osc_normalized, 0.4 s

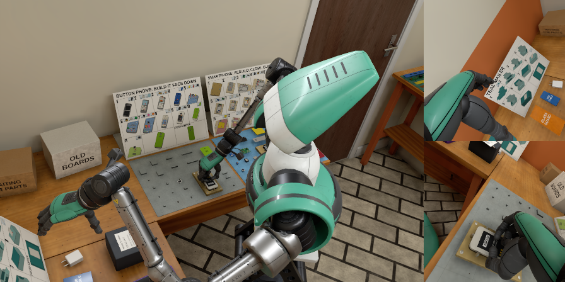R 222 -363 844, -5 12 -99, 86 51 2, 6, tips 17 32 106, 18 61 107, 6 44 74, -10 40 66, -21 39 59. L 530 276 1293, 0 0 -100, -100 0 0, 96, tips 15 12 123, 21 -106 124, 4 -106 125, -13 -107 122, -28 -104 102. Base. Camera 237 854 2098, 0 -76 -64, -99 -9 11

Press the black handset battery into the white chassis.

[0.002, 0.000, -0.025, 0.000, 0.000, 0.000, 0.94, 0.001, -0.005, 0.006, -0.003, 0.016, 0.013, 0.000, 0.000, 0.005, 0.000, 0.000, 0.006, 0.001, 0.000, 0.001, 0.000, 0.000, 0.000, 0.000, 0.000, 0.000, -1.00, 0.000, 0.000, 0.000, 0.000, 0.000, 0.000, 0.000, 0.000, 0.000, 0.000, 0.000, 0.000, 0.000, 0.000, 0.000, 0.000, 0.000, 0.000]
